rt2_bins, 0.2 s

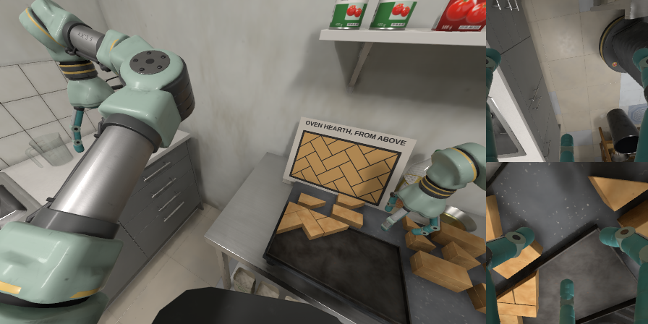R 477 -412 148, 3 2 -100, -100 -1 -3, 79, tips 0 -48 147, 41 24 146, -41 24 147. L 485 433 380, 0 0 -100, 0 -100 0, 142, tips 0 82 147, 71 -41 147, -71 -41 147. Base. Camera 112 10 626, 77 11 -63, 14 -99 0

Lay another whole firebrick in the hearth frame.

0 127 94 128 126 131 105 115 128 128 128 128 128 128 128 128 128 128 128 128 128 128 128 0 128 128 128 128 128 128 128 128 128 128 128 128
